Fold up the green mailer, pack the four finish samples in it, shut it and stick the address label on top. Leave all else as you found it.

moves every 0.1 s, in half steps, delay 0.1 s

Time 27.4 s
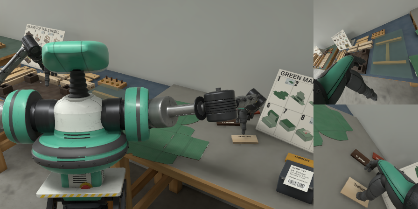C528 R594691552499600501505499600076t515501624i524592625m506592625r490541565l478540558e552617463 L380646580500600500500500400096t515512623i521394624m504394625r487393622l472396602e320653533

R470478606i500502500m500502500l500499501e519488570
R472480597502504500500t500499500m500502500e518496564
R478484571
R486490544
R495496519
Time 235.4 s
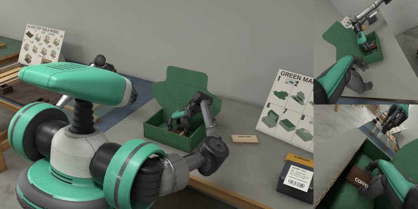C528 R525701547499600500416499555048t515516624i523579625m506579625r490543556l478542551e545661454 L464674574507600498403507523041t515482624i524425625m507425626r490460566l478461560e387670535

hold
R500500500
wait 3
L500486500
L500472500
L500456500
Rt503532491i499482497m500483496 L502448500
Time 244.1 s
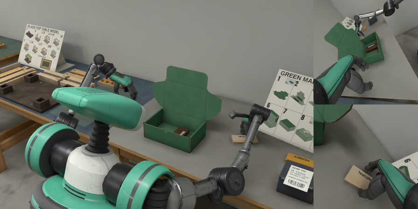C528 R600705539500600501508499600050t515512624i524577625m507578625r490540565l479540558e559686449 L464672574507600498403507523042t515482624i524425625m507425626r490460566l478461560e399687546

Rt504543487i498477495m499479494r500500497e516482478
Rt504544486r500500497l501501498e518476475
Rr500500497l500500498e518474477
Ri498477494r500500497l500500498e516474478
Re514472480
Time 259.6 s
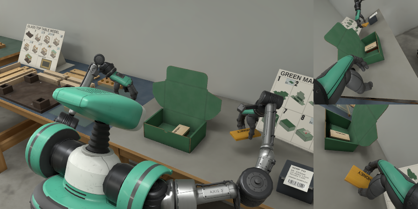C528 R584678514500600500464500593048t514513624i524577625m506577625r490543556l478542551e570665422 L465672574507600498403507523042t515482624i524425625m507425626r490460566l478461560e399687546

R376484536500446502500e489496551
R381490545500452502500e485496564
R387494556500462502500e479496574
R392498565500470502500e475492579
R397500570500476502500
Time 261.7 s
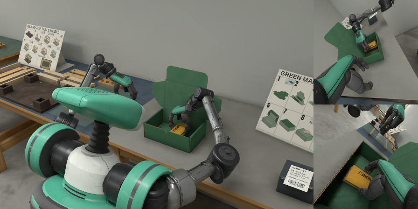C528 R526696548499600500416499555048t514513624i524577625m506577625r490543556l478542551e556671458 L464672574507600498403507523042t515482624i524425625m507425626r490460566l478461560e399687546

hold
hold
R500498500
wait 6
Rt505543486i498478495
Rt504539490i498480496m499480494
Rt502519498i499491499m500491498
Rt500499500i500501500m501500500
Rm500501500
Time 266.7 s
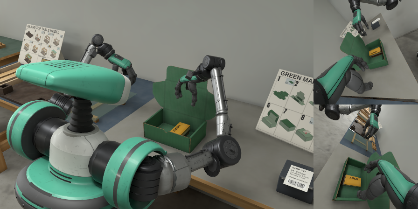C528 R532649533495600507443491582065t515507624i524587626m507587625r490540566l479540559e552653446 L465650574507600498403507523042t515482624i524425625m507425626r490460566l478461560e399660538

R510438504510566500500t500506500i500497500m500497500 L502498500498498500500
R511428504510572502500t501518498i499490499m499491498r500500498l500500498 L507500509490488496500e494496501
R509426506512572502500t500503500i500496500m500496500r500501500l500499500 L515502519483474495500e490492500
R509430510510572502500t500503500i500498500m500497500 L525506533473456491500e496498499
R510434514510570502500t499494501i501500500r500500501 L534508540466444488500e506506499
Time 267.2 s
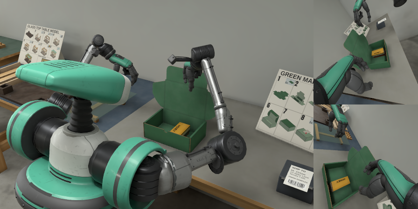C528 R535632535501599517501483599049t515516624i523581625m506580625r490541566l479539559e554645444 L468651577511599488401511505042t515482624i524425625m507425626r490460566l478461560e398659538

R509448530508560501500i500499500l500500501 L539510543460438487500e511512498
R510464548506550499500t500499500i500498500m500498500 L541510543458436487500
R511482569502538498500t500505499 L541510543460436487500
R511494581500530498500t500502500i500498500 L539512545460436487500
R509500591500526500500t500505500i500497500m500498500 L537512543460436487500
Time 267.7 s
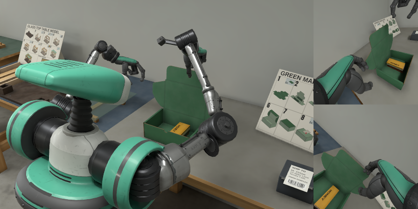C528 R538624549509598519541479589046t515517624i524579625m506578625r490540566l479539560e545634455 L479653588534587465416512447042t515482624i524425625m507425626r490460566l478461560e401662537

R509504591502522498500t501512498i499493499m500494499r500500497l500500498 L538512541460436487500
R506514574502518498500t500501500i500499500m500499500r499500500l501500500 L535510534463442490500
R505524552500514498500t500509498i500495499m500495499r500500499l500500499 L532508530469450491500
R504538525t499496501i501499501m500499501r500500502l500500501 L523506520479464492500
R499548506t500503500i500498500m500498500r500500501 L514504511487478496500
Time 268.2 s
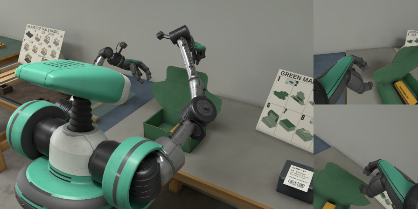C528 R540628565512598517554479582032t515525623i524573625m506573624r490540565l479539559e534630464 L488656596558572463450496414042t515482624i524425625m507425626r490460566l478461560e404666536

R498544498502500500500t501511498i499494499m500494499r500501498l500501498 L506500503494490499500
R498532498t500501500i500496500m500496500r500500501l501500500 L502498500
R498516500t500501501i500496501m500496501r500500501
Rt499498502i501498501m500497501
Ri500495500m500496500l500500501
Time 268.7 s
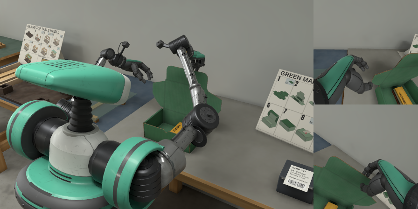C528 R540635565512598518554478581025t515528624i524568626m506568625r490540566l479539559e536635463 L489656597560571463454494412042t515482624i524425625m507425626r490460566l478461560e405666536

Rt500504500i500494500m500495500 L500500500
Rt500505500i500494500m500495500
Rt500505500i500494500m500495500
Rt500504500i500494500m500495500
Rt500505500i500494500m500495500
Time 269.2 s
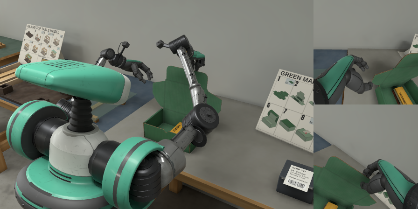C528 R540635565512598518554479582011t515534625i524559626m506560625r490540566l479539560e536635463 L489656597560571463453494412042t515482624i524425625m507425626r490460566l478461560e405666536

Rt500505500i500494500m500495500
Rt500505500i500493500m500495500
Rt500505500m500495500
Ri500497499m500495500
Rt501515494i497490496m499494497r500500498l500500499
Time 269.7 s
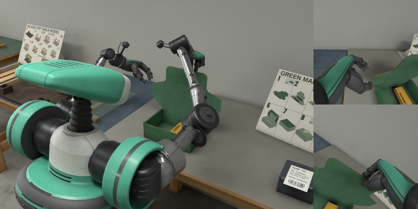C528 R540635565512598518554479582001t515538625i525553627m506553626r490540566l479539560e536635463 L489656597560571463453494412042t515482624i524425625m507425626r490460566l478461560e405666536

Rt504530485i495484493m499489493r500500497l500500497
Rt506542474i494480489m498485489l501500497
Rt507542475m499486491r500500497
Rt507542476i496479490m498485491r500500497l501501497
Rt506539477i494478489m497483490
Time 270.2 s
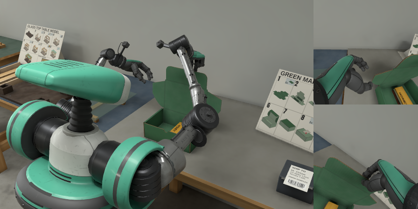C528 R540635565512598518554479582000t515541624i524552626m506552624r490540562l479539556e536635463 L489656597560571463453494412042t515482624i524425625m507425626r490460566l478461560e405666536

Rr500500497l500500498
Rr500500497l500500498
hold
Rm497483490r500501497l500501498
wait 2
R500496498r499501499l500501499
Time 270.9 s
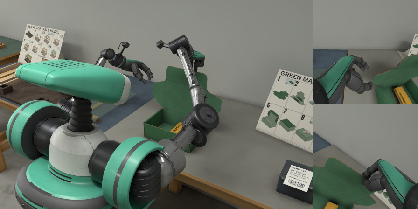C528 R540635565512598518554479582000t515540624i524551626m507552624r490541557l478541552e536635463 L489656597560571463453494412042t515482624i524425625m507425626r490460566l478461560e405666536

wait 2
Rr500502499
R497500495505500497500
R494500489516500490500
R489504480527500482500e544538465
R484506473539500474500
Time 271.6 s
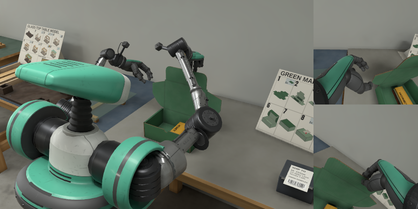C528 R539635563518594527552467579000t515540624i524552626m507552624r490543556l478541551e541639460 L489656597560571463453494412042t515482624i524425625m507425626r490460566l478461560e405666536

R479512466546500469500
R478520464548498470500
R479528466548498470500
R481538468548500468500
R482550473548500468500e520562451
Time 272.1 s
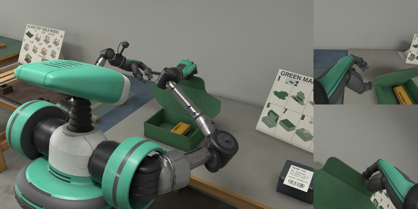C528 R534638555541566563536425555000t515541624i524552626m507553625r490543556l478541551e551655446 L489656597560571463453494412042t515482624i524425625m507425626r490460566l478461560e405666536

R486560477548500470500e512562453
R492568485548500470500e502562462
R495572491548500468500e493560470
R498570498541500470500
R502556502532500477500
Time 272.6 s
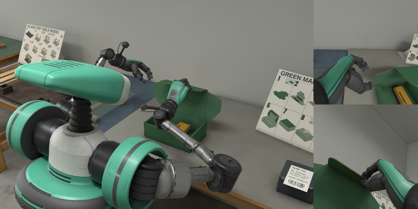C528 R531650551554521582512402517000t515541624i524552626m507552624r490543556l478541551e552669437 L489656597560571463453494412042t515482624i524425625m507425626r490460566l478461560e405666536

R501538504521500485500
R501524504
hold
hold
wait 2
R503504505493500505500t503522491i496488495m499491496
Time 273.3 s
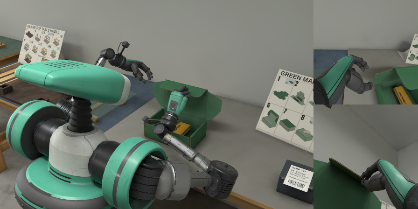C528 R531653552555508583505400507000t515540624i524552626m507552624r490543556l478541551e550672437 L489656597560571463453494412042t515482624i524425625m507425626r490460566l478461560e405666536

R502498502487500508500t500501500i500499500m500499500
R502488502480500511500t500499500i500501500m500501500
R502480502477502514500t500501500i501500500
R497474495477502514500t500501499i500501500
R490476486480500513500t500502499i500500499m500499500e510478500
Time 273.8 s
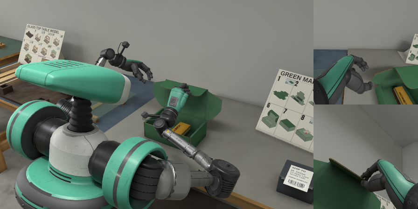C528 R531651552553524581513403520001t515537625i524553626m507554625r490543556l478541551e551670437 L489656597560571463453494412042t515482624i524425625m507425626r490460566l478461560e405666536

R476480461485500508500t500497499i500507499m500505500e514484490
R468482440491498507500t500499499i500509499m500504500r500499502l500499502e514494480
R484486426490496512500t500494500i500513497m500508500r500500503e521496457
R515488423486492522500t500497500m500503500r500500504l501497503e534484431
R561490425478484535500t500493501i500506500m500507501r500499503l501499504e549462393
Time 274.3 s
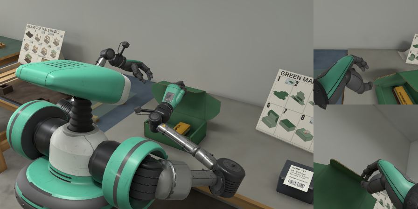C528 R526647539548539579522408532013t515533624i524563624m507560625r490543558l478540553e557667428 L489656597560571463453494412042t515482624i524425625m507425626r490460566l478461560e405666536

R597496429468478545500t500495500i500501501r500499503e552442359
R612498438465476553500t500490500i499504501m500510500r500497504l500500503e540428347
R611500446466476555500t500498500i500499501m500502500r500498504e517424365
R607504467468480557500t500494500i500505500m500505500l500500502
R605508493469482562500t500499500i500501500m500501500r500500502
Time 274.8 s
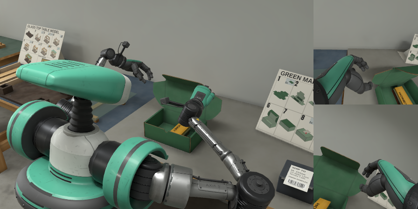C528 R550648522510572569547436560028t515525624i524568626m507568625r490540564l478539558e564651396 L489655597560571463453494412042t515482624i524425625m507425626r490460566l478461560e405666536

R599514529471486564500t500494500i500506500m500506500l501500502
R592520558471490566500t500499500i500501500m500501500r500500501
R581526574471492566500t500496500i500504500m500504500
R573528575473494562500t500499500i500501500m500501500
R553524560480496547500t500497500i500503500m500503500
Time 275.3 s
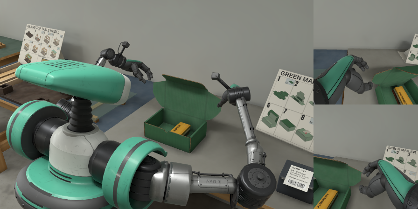C528 R572652532459577548563486576037t515521624i524573625m507573625r490540566l479539560e564650414 L489656597560571463454494412042t515482624i524425625m507425626r490460566l478461560e405666536

R532518540487498530500
R515510521493500515500
R505504507
hold
hold
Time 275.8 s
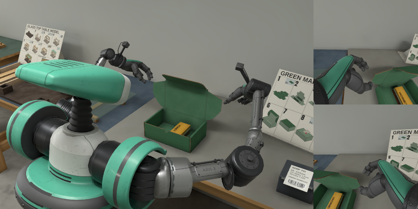C528 R577655539443571541563505578041t515519624i524575625m507575625r490540566l479539560e562649425 L489656597560571463453494412042t515482624i524425625m507425626r490460566l478461560e405666536

hold
hold
R500502500
hold
hold
hold
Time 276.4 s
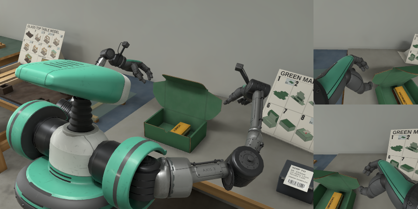C528 R578656539443571542563505578041t515519624i524575625m507575625r490540566l479539560e562650424 L489656597560571463453494412042t515482624i524425625m507425626r490460566l478461560e405666536

R489504506t500501500i500499500m499499500 L509504493t500499500m500501500
R478510512t500502500i500498500m499498500 L520510487t500498500i500502500m500502500
R464520520498502500500t501506499m500497499l500500499 L536518478t501494499i499502500m500503499r500500499l501500499
R457524525t500502500i500498500m500498500l500501500e499504508 L545520475t500498500m500502500r499500500l501500500
R461520524500502500500t500504500i500498500m500498500l500500499 L542518477t500495500i499502500m500503500r500500499
R475512516t501510498i499495499m500495499r500501498l500500498 L529514483t501489498i500505499m500506499r500500498l500500498
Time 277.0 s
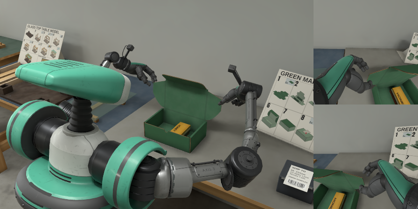C528 R570660543444571541564506577035t515522624i524573625m506572625r490540566l479539559e562651426 L497660592560571463453494412036t515478624i523427625m506428625r490460566l479461559e408669535

R487506508t500499500i500499500m500499500r500501500l500500501 L516506490t500498500i500501500m500502500r501500500l500501500
Ri500501500m500501500r500500501l500500501 Lt500504500m500498500r500500501l500500501
Ll500500501
Rt500501500i500498500m500498500 Lt500500501i500501500m500503500
Rt500504500i500496500m500496500 Li500504500
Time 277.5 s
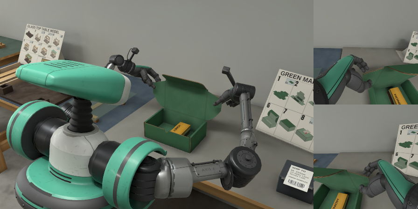C528 R568661545444571542564505577034t515522624i524572625m506572625r490540566l478539560e561651426 L500661591560571463453494412034t515477624i523429625m506428625r490460566l479461560e409670534

Ri500496500m500496500 Lt500496500
Rt500504500i500496500m500496500 Lt500495500i500504500m500505500
Ri500496500m500496500 Lt500495500i500504500
Rt500503500i500496500m500496500 Li500504500m500505500
Rt500503500i500496500m500496500 Lt500496500i500504500m500505500
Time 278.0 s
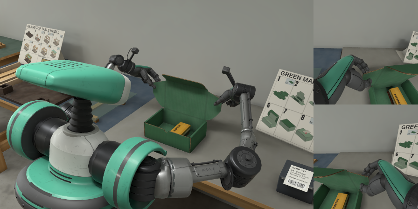C528 R568661545444571542564505577022t515528624i524565625m506565625r490540566l478539560e561651426 L500661591560571463453494412020t516471624i523435625m506436625r490460566l479461560e409670534

Rt500503500i500496500m500496500 Lt499496500i500504500m500505500
Rt500503500i500496500m500496500 Lt499495500i500504500m500505500
Rt500503500i500496500m500496500 Lt500495500i500504500m500505500
Rt500503500i500495500m500496500 Lt500495500i500504500m500505500
Rt500503500i500495500m500495500 Lt500495500i500504500m500505500
